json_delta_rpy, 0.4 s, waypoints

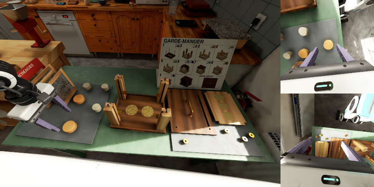R 260 -404 339, 0 0 -100, 0 100 0, 128. L 297 370 110, 0 0 -100, -100 3 0, 81. Base. Head 6 53. Camera 144 8 543, 60 6 -80, 10 -99 0

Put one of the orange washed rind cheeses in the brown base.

{"right": {"position": {"x": 0.1, "y": -0.2, "z": -0.2}}, "left": {"position": {"x": -5.0, "y": 9.2, "z": -80.1}, "rotation": {"roll": 0.2, "pitch": -0.3, "yaw": 1.7}, "grip": 0.66}, "head": {"pan": -0.1, "tilt": 0.0}}
